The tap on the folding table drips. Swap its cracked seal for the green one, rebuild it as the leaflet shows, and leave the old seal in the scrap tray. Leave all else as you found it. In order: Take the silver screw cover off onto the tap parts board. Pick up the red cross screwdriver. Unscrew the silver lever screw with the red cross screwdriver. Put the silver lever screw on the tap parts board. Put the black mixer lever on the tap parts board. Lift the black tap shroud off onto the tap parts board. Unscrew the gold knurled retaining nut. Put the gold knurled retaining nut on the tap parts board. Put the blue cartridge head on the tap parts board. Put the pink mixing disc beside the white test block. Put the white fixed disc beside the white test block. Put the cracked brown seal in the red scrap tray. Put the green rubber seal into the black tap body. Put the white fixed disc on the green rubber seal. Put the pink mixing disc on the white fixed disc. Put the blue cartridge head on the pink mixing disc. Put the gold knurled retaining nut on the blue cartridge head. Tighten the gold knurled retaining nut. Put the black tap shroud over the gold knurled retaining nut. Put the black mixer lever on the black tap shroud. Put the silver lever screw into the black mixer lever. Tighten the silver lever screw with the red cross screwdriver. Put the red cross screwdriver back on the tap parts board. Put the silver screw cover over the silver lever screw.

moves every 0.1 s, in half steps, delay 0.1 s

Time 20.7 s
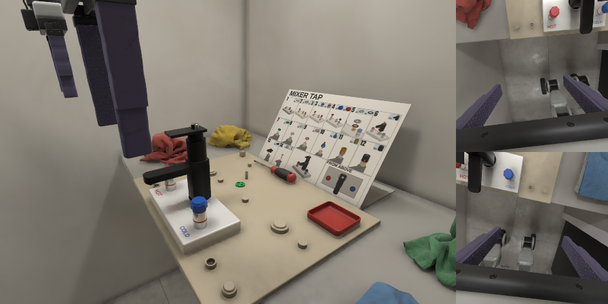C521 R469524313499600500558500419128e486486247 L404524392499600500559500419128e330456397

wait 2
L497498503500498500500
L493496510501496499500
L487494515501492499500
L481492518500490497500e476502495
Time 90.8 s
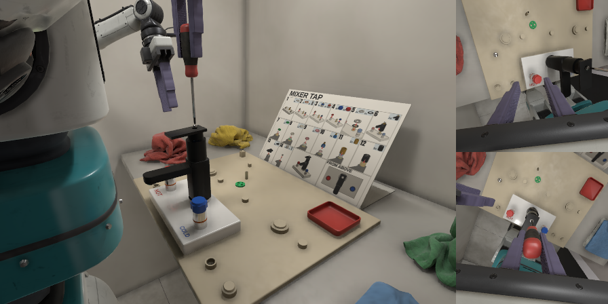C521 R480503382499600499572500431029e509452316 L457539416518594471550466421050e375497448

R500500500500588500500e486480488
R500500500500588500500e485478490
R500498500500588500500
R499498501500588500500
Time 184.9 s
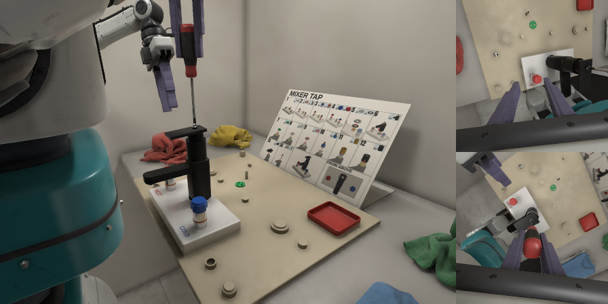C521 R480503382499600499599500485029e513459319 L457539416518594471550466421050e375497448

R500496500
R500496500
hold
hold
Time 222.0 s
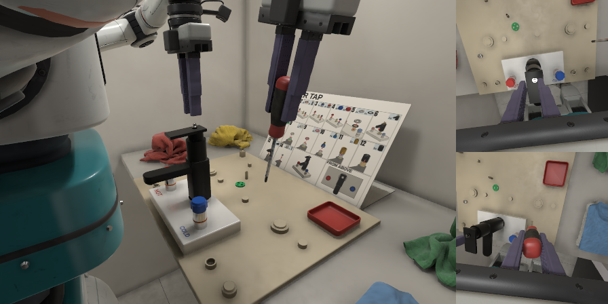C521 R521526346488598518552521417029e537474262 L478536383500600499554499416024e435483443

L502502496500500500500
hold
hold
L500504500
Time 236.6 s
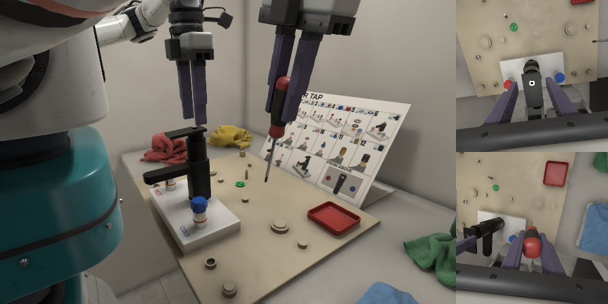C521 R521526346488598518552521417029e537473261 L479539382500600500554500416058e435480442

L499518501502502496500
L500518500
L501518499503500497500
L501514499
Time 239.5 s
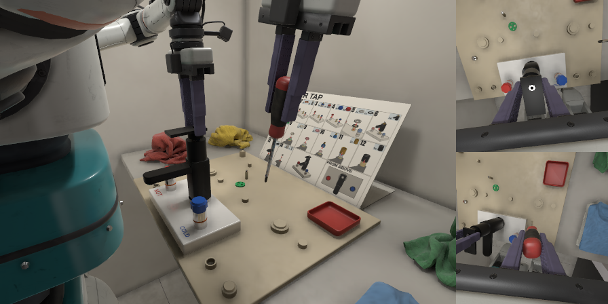C521 R521526346488598518552521417029e537474261 L479545382501600500554500416041e435483443

L500494500500500503500
L500492500499500501500
L500492500
L499492501
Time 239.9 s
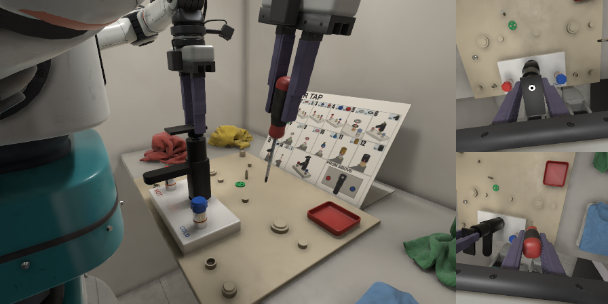C521 R521526346488598518552521417029e537474261 L479544382499600500554500416041e436482442

L499492501
L499492501
L499492499
L499492499
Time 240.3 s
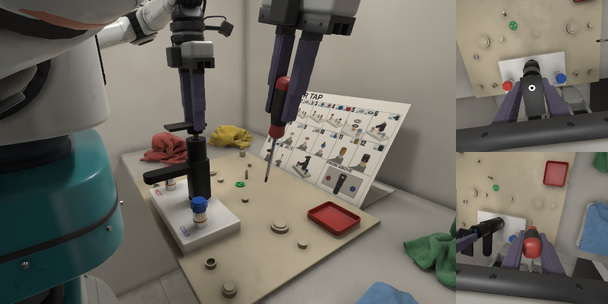C521 R521526346488598518552521417029e537474261 L478542382499600500554500416041e435482442

L500492500
L500492500
L501492501
L503492500
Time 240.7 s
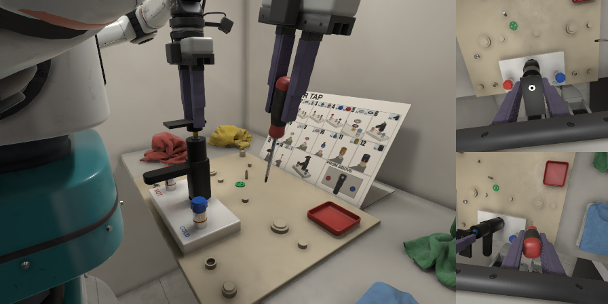C521 R521526346488598518552521417029e537474261 L478541382499600500554500416041e435481442

L501492499
L500492500
L500490500
hold
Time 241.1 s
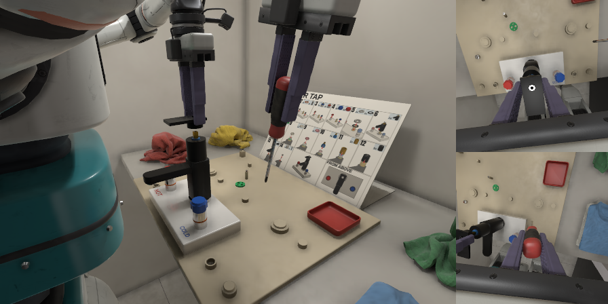C521 R521526346488598518552521417029e537474261 L479539382499600500554500416041e435480442

L499498499
hold
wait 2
L500494500
L500488503
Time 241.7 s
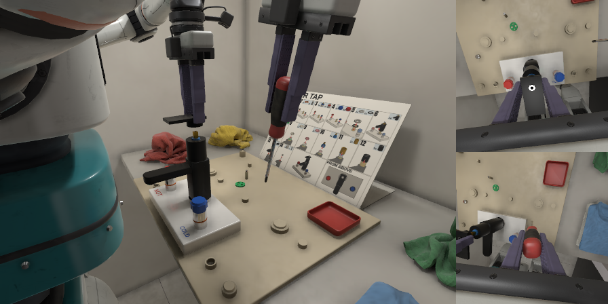C521 R521526346488598518552521417029e537474261 L479538382499600500554500416041e435480442

L501480504
L505476509
L514484520
L519494534
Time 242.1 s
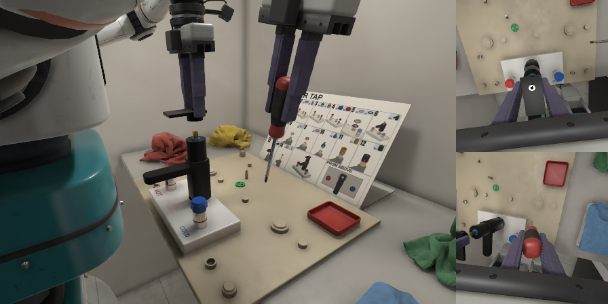C521 R521526346488598518552521417029e537474261 L479535383499600500554500416041e435478442

L522502546
L527506554
L531508559e487508510
L534508562e489506508
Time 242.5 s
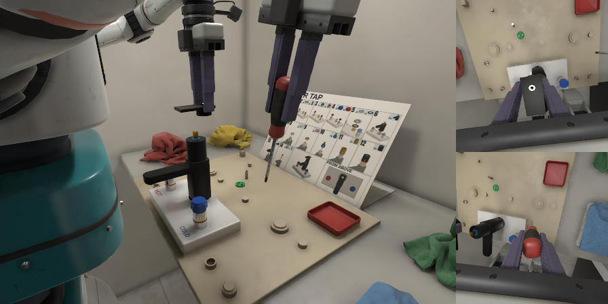C521 R521526346488598518552521417029e537474261 L484534392499600499554500416041e432481444

L534506564e491508505
L533504566e493510504
L533502563e497508503
L531504562e500506503
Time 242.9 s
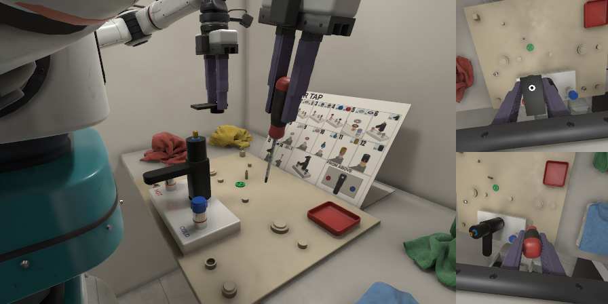C521 R521526346488598518552521417029e537474261 L491536407499600499554500416041e430483445

L531510562e501508501
L530518563e503510500
L531526562
L531532559
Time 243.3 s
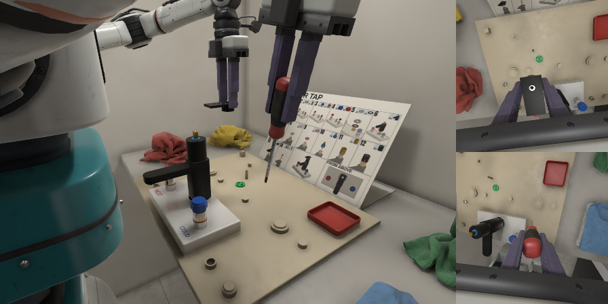C521 R521526346488598518552521417029e537474261 L498538420499600499554500416041e430485446

L531538553
L531542547
L530548540
L529554536
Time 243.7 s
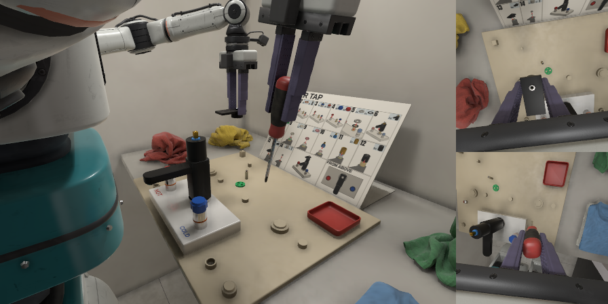C521 R521526346488598518552521417029e537474261 L505547433499600499554500416041e433489445

L529554533
L526554533
L526556533e521520491
L526558533e524520488
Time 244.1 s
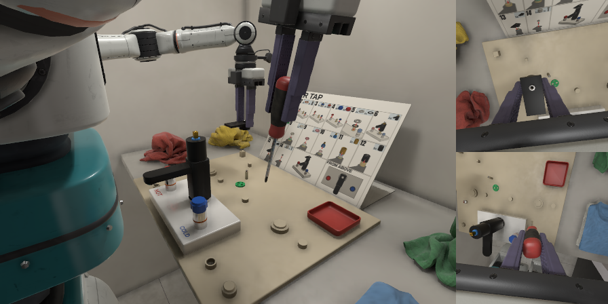C521 R521526346488598518552521417029e537474261 L511559440499600499554500416041e438495443

L522562526e520526489
L514568517e514532492
L505564511e507528496
L501560504
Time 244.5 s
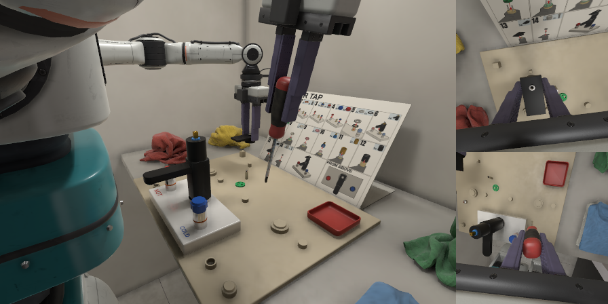C521 R521526346488598518552521417029e537474261 L516573446499600499554500416041e442500441

L500552500
L500544500
L499536501
L499528501
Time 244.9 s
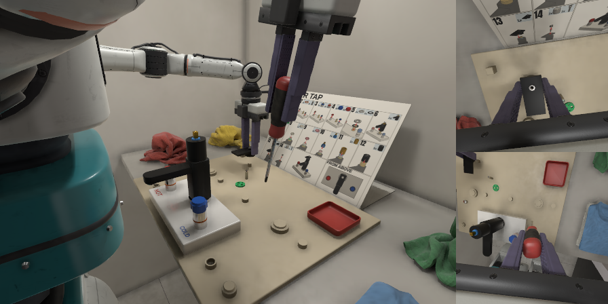C521 R521526346488598518552521417029e537474261 L516585447499600500554500416041e443506440

L500520500
L500514500
hold
hold
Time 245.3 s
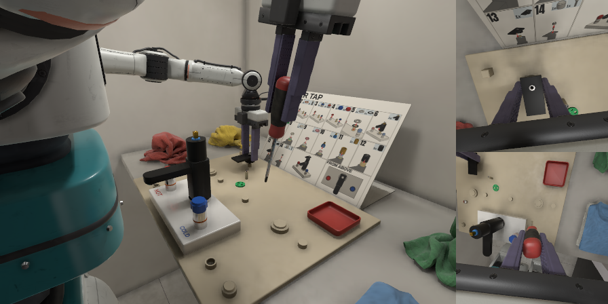C521 R521526346488598518552521417029e537474261 L516590447499600500554500416041e443509439

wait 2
L500500500
L500502500
L500504500
L500506500
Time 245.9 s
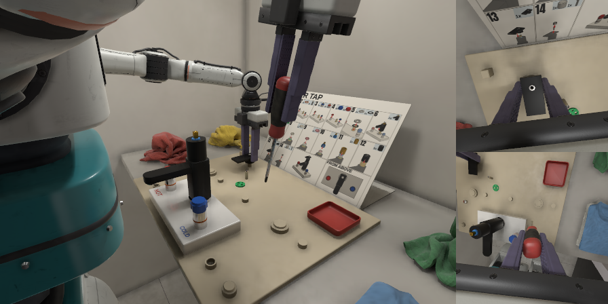C521 R521526346488598518552521417029e537474261 L516590447499600500554500416041e443509439

L500506500
L500506500
L500506500
L499504499
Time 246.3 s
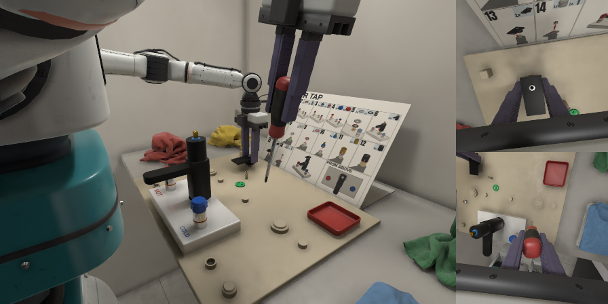C521 R521526346488598518552521417029e537474261 L516592447499600500554500416041e443510439

L499504499
L499504499
L500506500
L499508501
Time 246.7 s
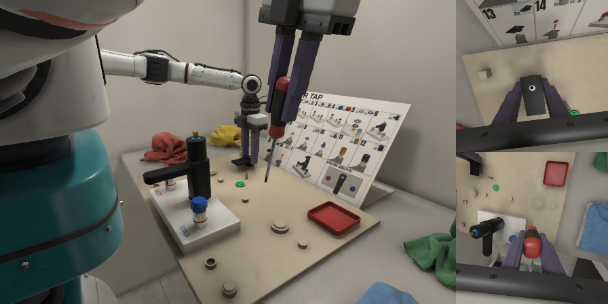C521 R521526346488598518552521417029e537474261 L516593447499600500554500416041e443510439

L499508501
L500506500
L500506500
L500506500
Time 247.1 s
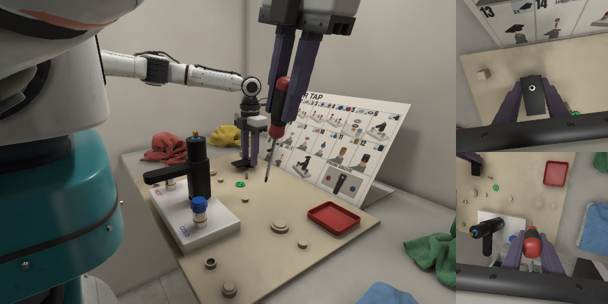C521 R521526346488598518552521417029e537474261 L516595447499600500554500416041e443511439

L500506500
L500506500
L500500500
hold
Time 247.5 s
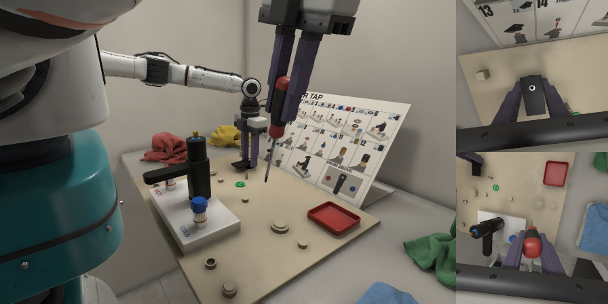C521 R521526346488598518552521417029e537474261 L516595447499600500554500416041e444512439

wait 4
L500500500500500500523
hold
hold
hold
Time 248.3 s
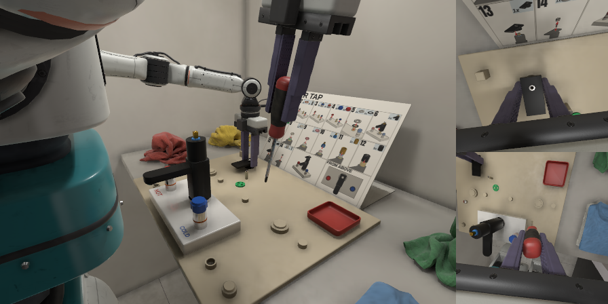C521 R521526346488598518552521417029e537474261 L516595447499600500554500416047e444512439

hold
hold
L500494500
L500488500
L500480500
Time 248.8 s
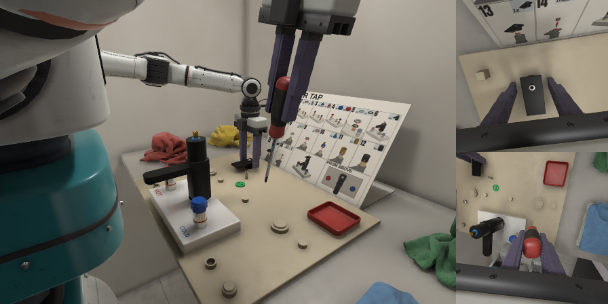C521 R521526346488598518552521417029e537474261 L516595447499600500554500416064e443511439

L499476501
L500468503
L500458500
L501448499
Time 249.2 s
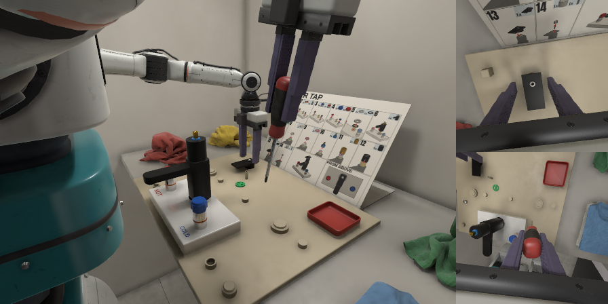C521 R521526346488598518552521417029e537474261 L516590447499600500554500416064e443509440

L500442497
L499436496
L496436490
L489436483e490466510
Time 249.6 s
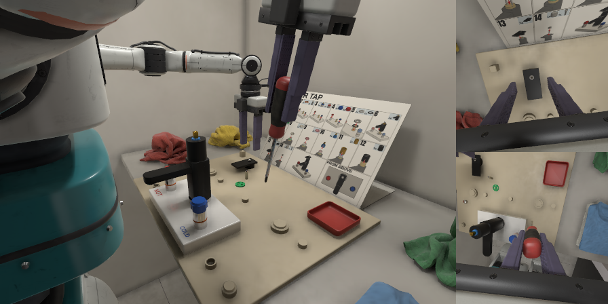C521 R521526346488598518552521417029e537474261 L516577447499600500554500416064e442504441

L482438476e483466511
L475442468e480470511
L471446461
L471448458
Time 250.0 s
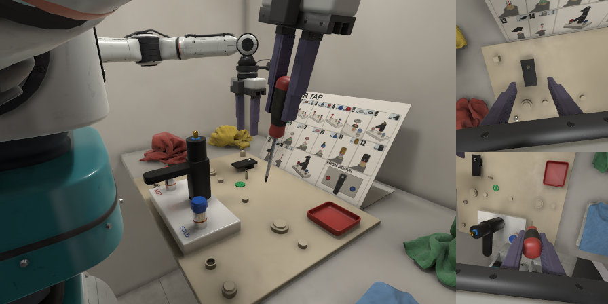C521 R521526346488598518552521417029e537474261 L512563441500600500554500416064e438496443

L474446458
L473450457
L471450456
L470454454
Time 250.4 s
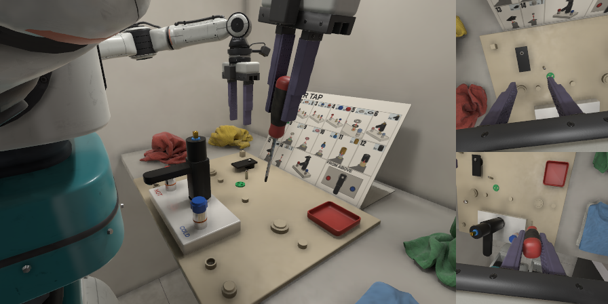C521 R521526346488598518552521417029e537475262 L506551432500600500554500416064e433492445

L471458450
L470464446
L470472443
L470480443e497482500
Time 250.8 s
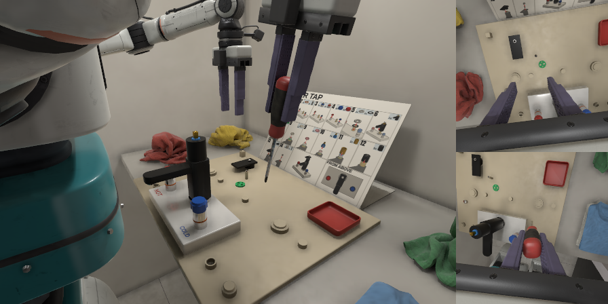C521 R521526346488598518552521417029e537475262 L499542421500600500554500416064e431488446

L469486441
L469492441
L467496440
L467494440
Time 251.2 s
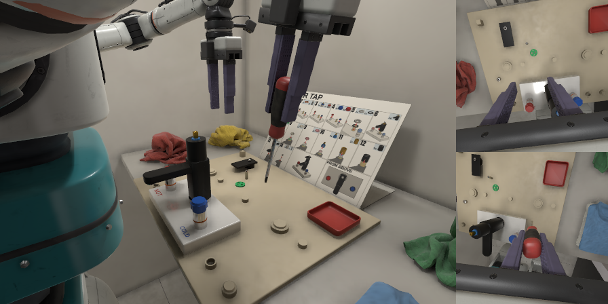C521 R521526346488598518552521417029e537474261 L492539408500600500554501416064e430485446

L466494438
L467498437
L467502437
L472504441e514488489
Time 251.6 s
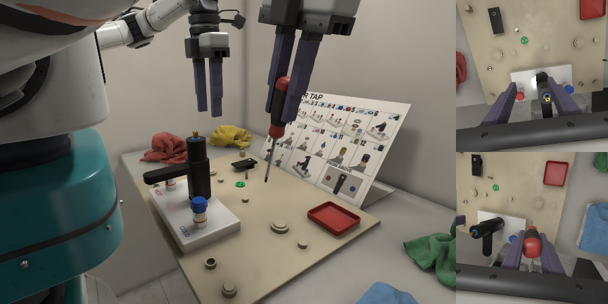C521 R521526346488598518552521417029e537474261 L485538394500600500554500416064e432484445

L476506449
L482518464
L491532479
L495534491
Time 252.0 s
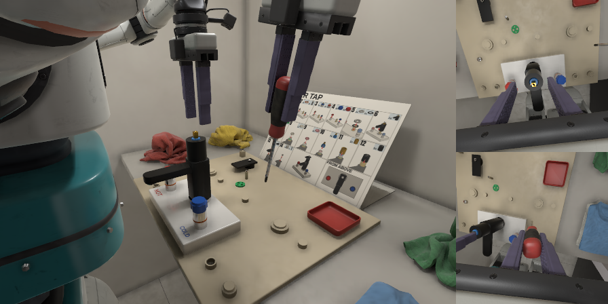C521 R521526346488598518552522417029e537474261 L480540383500600500554501416064e435482442

L497526497
L497518500
L500514500
L501508501
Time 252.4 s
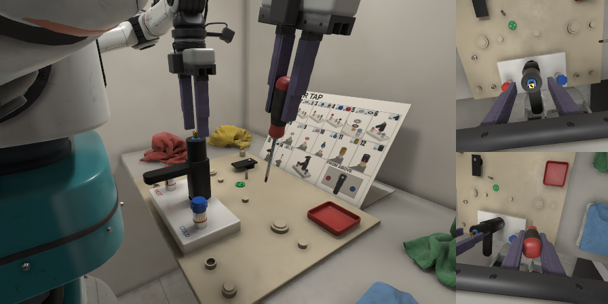C521 R521526346488598518552521417029e537474261 L479546382499600500554500416064e436485443

hold
L500500500
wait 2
L500504500
L501508499
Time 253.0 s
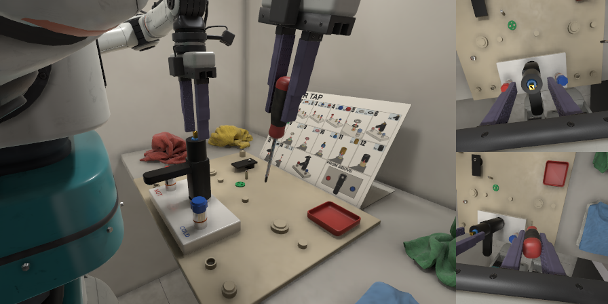C521 R521526346488598518552521417029e537474261 L479547382499600500554500416064e436486443

L499514499
L497520500
L497522500
L497520500
